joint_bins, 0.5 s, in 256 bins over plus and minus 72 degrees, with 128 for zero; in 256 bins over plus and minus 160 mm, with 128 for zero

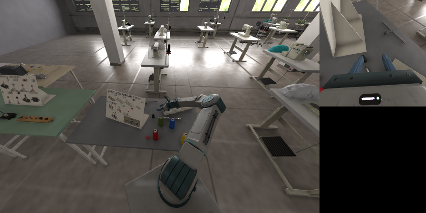R joints 66 75 49 88 12 20 82, 663 -226 128, 64 44 -63, 57 -82 1, 56. Torso joints 613. Base. Head -27 44. Camera -4 113 868, 64 -33 -70, -46 -89 0

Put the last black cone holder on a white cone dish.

111 144 123 89 114 181 109 130 128 128 128 128 128 128
